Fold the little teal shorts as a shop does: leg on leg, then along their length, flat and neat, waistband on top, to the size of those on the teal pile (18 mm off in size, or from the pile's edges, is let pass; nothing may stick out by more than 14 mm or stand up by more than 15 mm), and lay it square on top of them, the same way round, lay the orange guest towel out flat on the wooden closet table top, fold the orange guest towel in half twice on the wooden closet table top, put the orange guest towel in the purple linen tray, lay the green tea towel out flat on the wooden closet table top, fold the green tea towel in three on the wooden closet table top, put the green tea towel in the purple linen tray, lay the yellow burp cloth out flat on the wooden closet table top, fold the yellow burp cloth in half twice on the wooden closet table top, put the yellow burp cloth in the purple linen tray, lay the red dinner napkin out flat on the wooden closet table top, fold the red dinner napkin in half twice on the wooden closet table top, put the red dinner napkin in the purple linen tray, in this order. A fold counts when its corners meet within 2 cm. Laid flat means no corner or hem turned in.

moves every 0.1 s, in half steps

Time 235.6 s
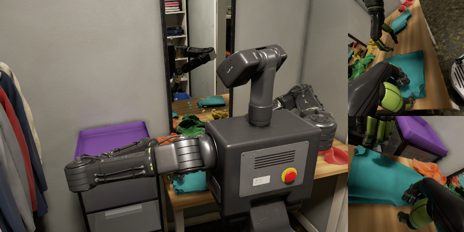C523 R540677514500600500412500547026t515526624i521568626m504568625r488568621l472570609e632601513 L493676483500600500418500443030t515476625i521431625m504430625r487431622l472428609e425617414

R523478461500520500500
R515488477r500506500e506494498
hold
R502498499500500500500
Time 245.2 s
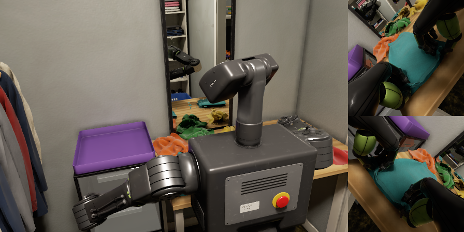C523 R527692487492599512446486583010t517538621i521562623m504566624r487565621l472567609e613625488 L496692480502599514487514402001t517454618i521439623m504436623r487436622l472433610e426649409

R499504506t500505499i500496500m500497500r500497500l500497500 L501502504t501486494i499513497m500507499r500504500
R499502506t500505499m500497500r500497500l500497500 L502502506t501485493i499514496m500507498r500503500l500504500
R499504506t500506498i500497499m500497500r500497500l500496500 L500502507t501484492i499515495m500508498r500503500
R498504507i500497499m500497500r500497500 L500502507t502483492i499515495r500503500l500503500
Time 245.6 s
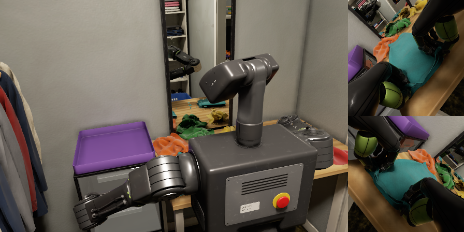C523 R526692488492599512446486583005t517540621i521558623m504562623r487561621l472563609e612625489 L496692481502599514487514402000t517454619i521439624m504439624r487440622l472438610e426650410

L500502507i499516495m501508498r500503500
R500502503i500498500l500499500 Lt502482491i500516494l500502500
R500502503t499505499i500498500m500499500r500499500l500499500 L501504504t502481491i500517494m501508497r500502500l500502500
Rt499506499m500499500 Lt502480490m500508497r500502500
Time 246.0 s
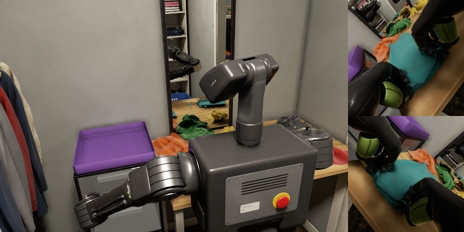C523 R526692489492599512446486583003t517541621i521557623m504561623r487559621l472561609e612625489 L496692482502599514487515402000t518454620i521439625m505440624r487442622l472440610e427650410

Ri500497499m500498500r500498500l500498500 Ll500502500
Rt500507498i500497500 L502504499i499518493m500509497r500502500
Ri500496499m500497500r500498500l500498500 Lt501480490
hold
Rt499508497i500496499r500498500l500498500 L500504500t502479489i499519493m500509496l500501500
Rm501497500
hold
Ri500496499 Lm501510496r500501500
R502506499i500495499 Lt501478489
Rt500508497r500499500 Li498519492l500501500
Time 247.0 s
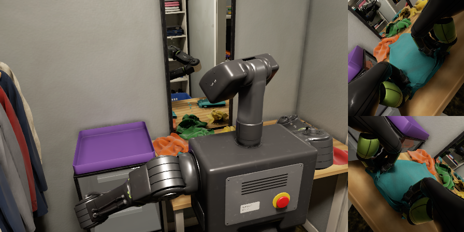C523 R526692489492599512446486583001t517542622i521556624m504558624r488556621l472558609e612625489 L496692482502599514487515402000t518454620i522439626m505440625r487445622l472443610e427650411

Rl500499500
R502502499t500509497m500497500 L500502500i499520492m500510496r500501500
R502494499499502498500 L500494500498498501500t502478488
R501484502i499495498m500497499r500499500 L500482503498496501500
R500470503499504498500t500510497i499493498m500497499l500499500 L500468507497496500500r500501499l500501500
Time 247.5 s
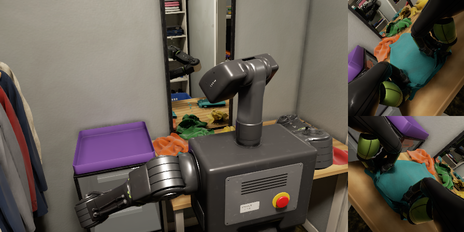C523 R526691489493599512447486584000t517542622i521557624m504557624r488555621l472557609e612624489 L496690483501599514489514402000t519454621i523439626m504440626r487445622l472444610e427650412

R499458506497506500500r500499500e495472506 L499456508497494500500t501477488i497521492
R499456508497506500500e495468506 L499454508498494501500r500501500
R499460513499506498500t500510496i500492497m500498499r500498500l500498500e498470507 L498456511498494501500m500511495
R497464517499506498500m500498499 L499458518498494501500r500502500
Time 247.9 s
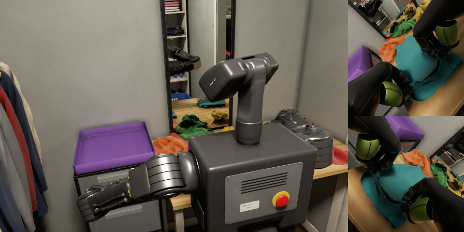C523 R525682491494599510450488586000t517543622i521557625m504555624r488553621l472556609e611619490 L496682485501599512493512401000t518454621i521439626m504441625r487446622l473445610e427647416

R497468520497506500500 L497462522497494500500t501476487i499522491l500501500
R497474520 L497470520
R499482516499502498500 L498480514498498501500t501476487
R500490507 L500490507m501511495
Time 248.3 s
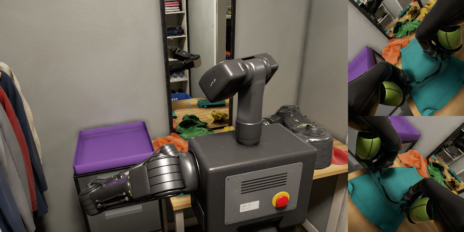C523 R525677495495599509453490588000t517543622i521557625m504555624r488552621l472554609e611615491 L495676489501599510496510401000t520454621i525440626m504441626r487448622l473446610e428645421

hold
hold
R502496499 L502496499
R499492506498500501500 L499492506499500498500
R499486516497498502500 L497486517498502497500e494484509
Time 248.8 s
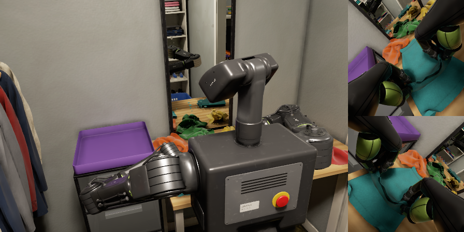C523 R524676496495600508453490588000t517543622i521557625m504555624r488552621l472554609e611614491 L495675490501600510496510401000t521454621i525440626m504442626r487448622l473446610e429645422

R498480528494494505500 L496478528495506494500
R498476538492492506500 L494474536494508492500
R498476541492494506500 L493476542495506494500
R498480541494496502500e507478500 L495482544496504495500
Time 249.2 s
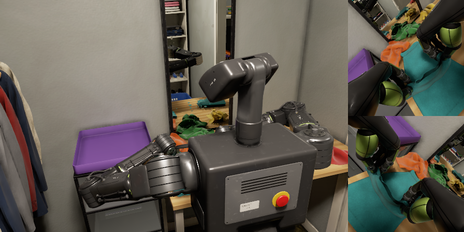C523 R523672503492600502449494586000t517543622i521557625m504555624r488552621l472554609e615611490 L493671498506600506492506401000t521454621i525440626m504442626r487448622l473446610e428641426

R496484542496498501500e498478501 L496486542498502497500
R493486542497500500500 L495488544497500500500
R492490543497500500500 L494490546497500500500
R493498542496500498500 L496496545497500500500
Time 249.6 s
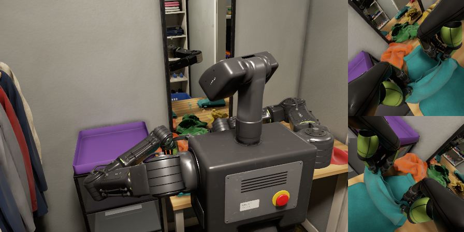C523 R522670513492600499449496586000t517543622i521557625m504555624r488552621l472554609e614607491 L492668507507600503491504400000t521454621i525440626m504442626r487448622l473446610e431639431

R496500542 L493500545497500500500
R496504542499500498500 L493502545
R496508542499500498500 L493506545498500501500
R493510542497500500500 L495508544497500502500
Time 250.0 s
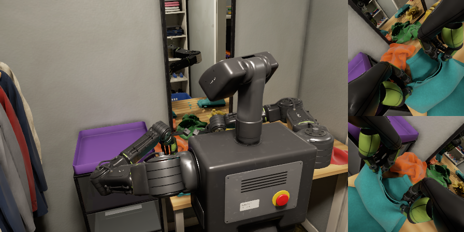C523 R521671523494600497449499586000t517543622i521557625m504555624r488552621l472554609e612608491 L490669518507600501491501400000t521454621i525440626m504442626r487448622l473446610e435638437

R494514539497500500500 L495514541
R495516534499500498500 L494518539497500500500
R495518531499500498500 L493520538497500500500
R496522528496500498500e475506503 L495522534498500501500
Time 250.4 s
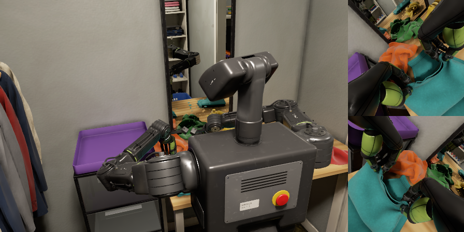C523 R519675531495600495449502586000t517543622i521557625m504555624r488552621l472554609e607610492 L489674527507600498491498400000t521454621i525440626m504442626r487448622l473446610e439638441

R497526527 L496526528498500501500
R498526524499500498500 L498530524497500500500
R499528518499500498500 L500532520497500500500
R499530516499500498500 L499536516497500502500
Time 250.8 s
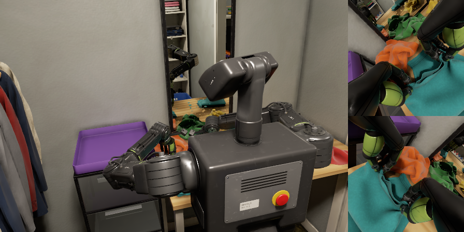C523 R519681536496600493448504586000t517543622i521557625m504555624r488552621l472554609e603612492 L488680532507600495491496401000t521454621i525440626m504442626r487448622l473446610e444639445

R498534511497500500500 L501536512
R499534508496500498500 L500534510498500501500
R500526503 L501528504497500500500
R500518500 L500520500
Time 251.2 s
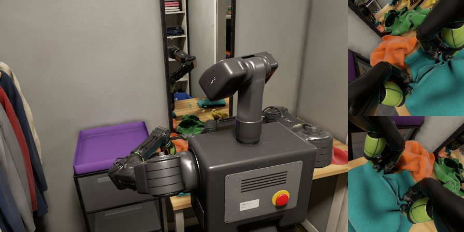C523 R518689538497599490448507585000t517543622i521557625m504555624r488552621l472554609e600617492 L488688535506600493491493401000t521454621i525440626m504442626r487448622l473446610e447641446

L500510497
R502502499
hold
hold
R500498500 L500498500t498478489i495520492
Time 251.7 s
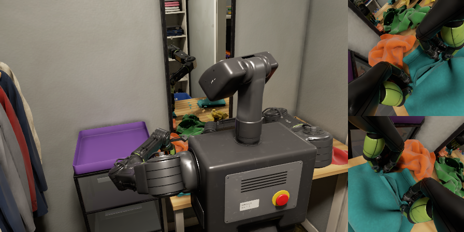C523 R518690538497599490448507585000t517543622i521557625m504555624r488552621l472554609e599618492 L488690535506600493491493401000t521454621i525440626m504442626r487448622l473446610e447642446

L500498503t498482491i495518493m500508496
R500496503t500506498i499494498m500499500r500502500l500502500 L501498504t497488495i495514495m500506497r500499500l500499500
R499496506t499496501i499501500m500504501r500507500l500507500 L499496506t496503501i497506498m500500499r500493500l500495500
R499496506t498490502i500504501m500506502r500509500l501507500 L499496506t495513503i498500499m501496500r500492500l500492500
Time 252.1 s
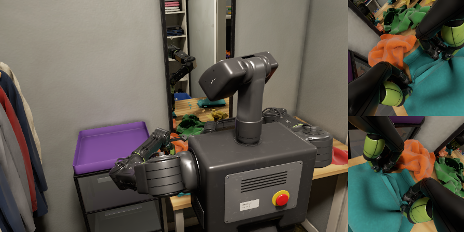C523 R518690540497599490448507585000t516542623i521557625m504556624r488554621l472557609e599618492 L488690536507600492491493401000t519455622i522439626m503442625r487446622l473444610e448641446

R499498506t499487502i500507501m500508501r500509500l500508500 L499496506t495515503i499498499m501495500r500492500l500492500
R498496504t499488501i500507500m500507500r500507500l500508500 L498496504t496517501i499494499m501493500r500492500l501494500
R500496503t500493500r500505500 L500494503t499508500i500495500m500496500l500494500
R501494502t500495500i500505500m500505500r500505500l500506500 L501494502t500506500i500495500m500495500r500494500l500493500
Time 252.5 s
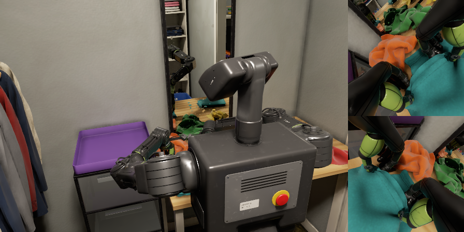C523 R517690541498599490448507585020t515529624i521564625m504564625r488564621l472567609e598618492 L487689537507600493491493401022t514472624i521436625m504435625r487436622l473435610e449641447

R501494502t500495500i500505500m500505500r500505500l500505500 L501494502t501504500i500495500m500495500r500495500l499493500
R500494500 L500492500i500496500m500496500
R502492499 L502488499t500502500
R502480499 L500480497
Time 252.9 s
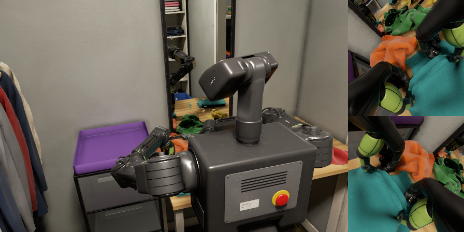C523 R517689541497599490448507585029t515525624i521569625m504569625r487569621l472571609e598617492 L487688538506600493491493401030t515476624i521431625m504431625r487431622l472428610e449640448

R502468499 L500470497
R500462497e501476504 L500462497e491480509
R499458496 L500456497
R500460497 L500458497
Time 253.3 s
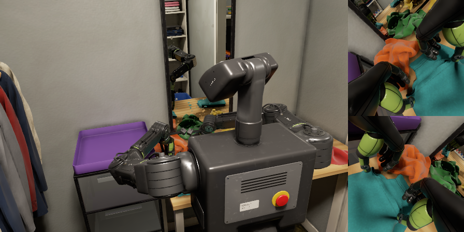C523 R517682541497600490448507585030t515524624i521569625m504569625r487569621l472572609e599613492 L487681538506600493491493401030t515476624i521431625m504431625r487431622l472428610e447637449

R502464499 L503466498
R502478496 L502480496
R504488492504498502500r500501500l500501500 L502490493504502499500r500499500
R505496484507496502500 L501496482507504500500
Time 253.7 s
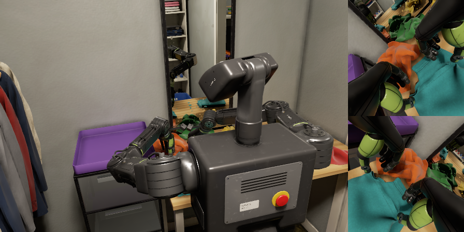C523 R517677541497600492448506585030t515524624i521569625m504569625r487570621l472572609e600610493 L488676537507600494490495401030t515476624i521431625m504431625r487430622l472428610e446636449

R508498474507496502500t500499500i500501500m500501500 L502500469507504500500i500499500m500499500l500499500
R509498461505496504500 L507498458507504500500
R511496450506496505500r500501500 L508498450507504500500t500501500
R512498442506496505500e534498495 L508500437507504500500
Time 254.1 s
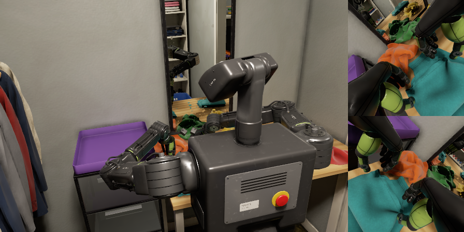C523 R519676532494600497445499583032t515524624i521570625m504570625r487571621l472572609e609610492 L489676528507600500487501401032t515476624i521430625m504430625r487430622l472427610e438639439

R516498434507494502500l500501500 L510500429507504500500r500499500
R518498427507494502500 L511498420507506500500
R521502420505496504500t500499500i500501500m500501500 L512496412507506500500i500499500m500499500l500499500
R519500414506496505500 L515496405507504500500
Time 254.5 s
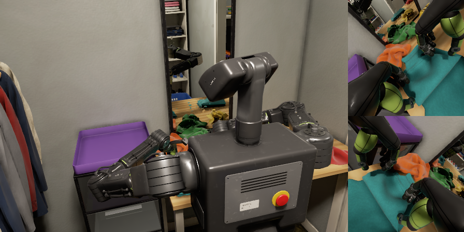C523 R523677517491600502442493581032t515523624i521571625m504571625r487571621l472573609e618613489 L491676510507600506483507402033t515477624i521429625m504429625r487429622l472427610e430642427

R519500407506496505500e530512490 L516498399507504500500t500501500
R520500401505496504500 L518500395506506498500e464502437
R521498400507494502500 L518500395506506498500e468498439
R517496415 L514498411504504499500e477498448
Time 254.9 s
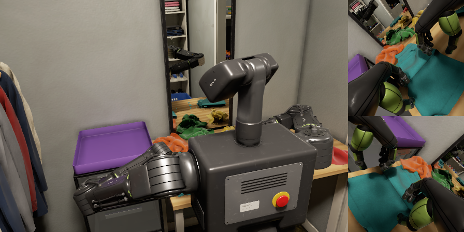C523 R527676496488599507440487579033t515523624i521571625m504571625r487571621l472573609e622616488 L495676489508599512480513403034t515478624i521429625m504429625r487429622l472427610e423643413

R516498437503498500500 L510498433503502500500e486498461
R508500467 L507498465e493498480
L503500488
R502500499
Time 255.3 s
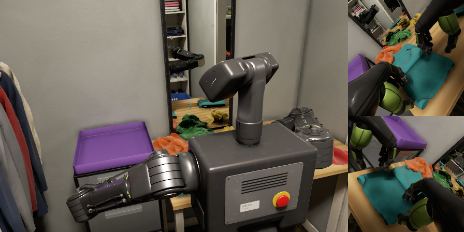C523 R528677490488599508439486578033t515523624i521571625m504571625r487571621l472573609e622617487 L496676482508599513480514403034t515478624i521429625m504429625r487429622l472427610e423642411

hold
R502498496 L502500499
R502510493 L501508494
R505522489 L502520489501500502500
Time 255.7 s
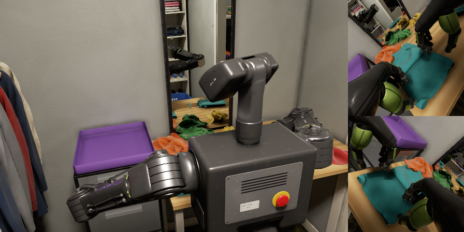C523 R529677490488599508439486578033t515523624i521571625m504571625r487571621l472573609e623617487 L496677482508599512479514403034t515478624i521429625m504429625r487429622l472427610e423643410

R507534485500500497500 L501532487501498504500
R510540483502502496500 L502540486499498506500
R509538486504502495500 L502540486499498506500
R506534488502502496500 L502536489
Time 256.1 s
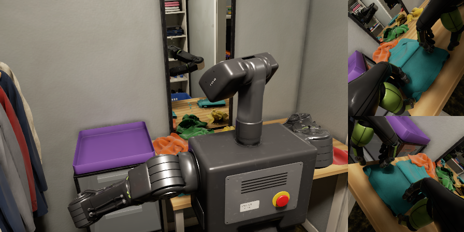C523 R530686487491599509440487579033t515523624i521571625m504571625r487571621l472573609e622623486 L495685479504599512480513403034t515478624i521429625m504429625r487429622l472427610e424646408

R504528492500502497500 L501530492500498503500
R501524494500502497500 L504524495500498503500
R500520497 L502520496
R502516499e494506502 L500516497t500499500r500501500l500501500
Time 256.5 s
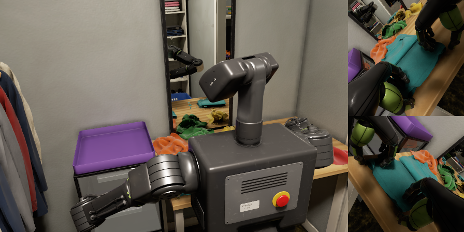C523 R531691486493599509440488579033t515523624i521571625m504571625r487571621l472573609e620627486 L496691478503599512481512403034t515478624i521429625m504429625r487429622l472427610e425649406

R502510499t501505499i500498500m500499500r500495500l500495500e496502501 L500510500t501495499i500502500m500501500r500505500l500505500
R502510499t501510499i500496500m500498500 L500510500t501489498i500505499m500503499
R500510503t502513498i500493499m500497500 L500510503t502480495i500510498m500505498
R498510504t502511498i500495499m500497499 L501510504t502477493i500510497m500506498l500502500
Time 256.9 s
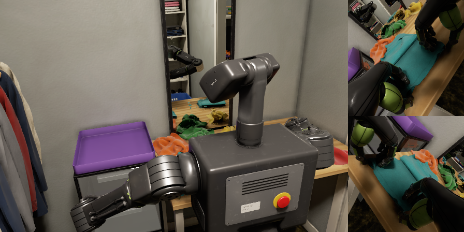C523 R531692486493599509440488579020t515532623i521566625m504569625r487566621l472568609e619627486 L496692478503599512481512403014t516464621i521436624m504433624r487434622l472431610e426650406

R498508507t502512497i500494498m500496499r500498500l500498500 L500504507t503476491i500512496m500507498r500502500l500502500
R496506505t501509498i500495499m500496499r500497500l500497500 L502500506t502481492i500512497m500508499r500503500l500503500
R496504505 L502498506r500504500l500503500
R497502502t500504499i500497500m500497500r500498500l500497500 L502498506t502487494i499511497m500506499r500504500l500504500
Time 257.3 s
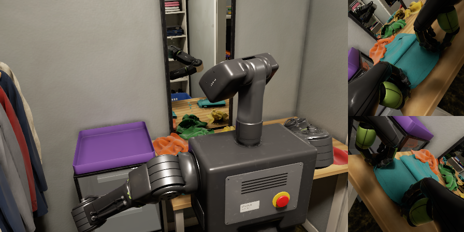C523 R530693487493599509440488579006t516541620i521560623m504564623r487564621l472566609e619628486 L496693480503599512481512403000t517453618i521440623m504439623r487436622l472434610e426650407

R498502504t500503499i500497500m500498500r500497500l500497500 L501500504t502485493i499513496m500507499r500505500l500505500
R498502504t500503499m500498500l500497500 L501500504
R498502504t500504499i500498500r500498500 L501500504t502484492i499514495m500506498r500503500l500504500
R498502504m500499501r500498500l500498500 L501500504t502483492i499515495m500506498r500503500
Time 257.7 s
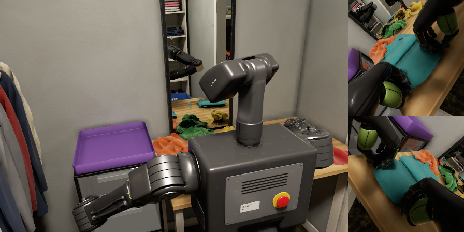C523 R529693488492599510440488579002t516542620i521557623m504561623r487561621l472562609e618628486 L496692481503599512481513403000t517453619i521440624m504442623r487442622l472440610e426650408

R498502504t500505499m500498501 L501502504t502482491l500502500
Ri500498500r500498500l500498500 Li499516494m501506498l500502499
Rt500505499 Lt502481490i499517494m501507498r500502500l500503499
R500502500t500506498i500496499m500498500r500498500l500498500 L502502499l500502500
Rr500498500 L500502500i500518493
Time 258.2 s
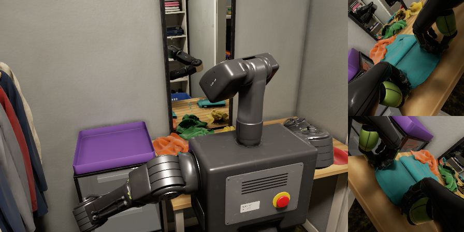C523 R529692488492599510440488579001t517543621i521557624m504559624r487559621l472560609e618627486 L496692482503599513481513403000t516452620i520440625m504444624r487445622l472443609e427650408

Rt500507498m500498500l500498500 Lt503480489i500519492m500507497r500502500l500501500
Ll500502500
Ri500496499m500498500r500499500
Ri500495499
Rr500498500l500499500 Lt502480489m500507497
Rt500508497m500497499
Ri499494498
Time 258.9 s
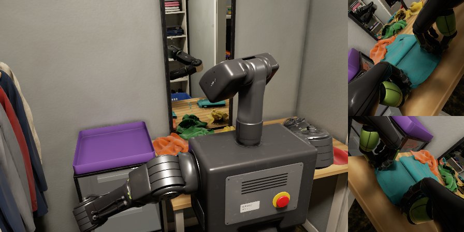C523 R528692489492599510440488579000t517543622i521557624m504558624r487555621l472557609e618627486 L496692482503599513481513403000t517452620i523441625m504444624r487446622l472445609e426650408

Rl500499500 Lm501508497r500501500
hold
R503500500 L502500499
R501490502 L502490499
R500478503499502498500r500499500 L501478502497498500500t502479489
R499462506497504500500m500498500 L499462506497496500500
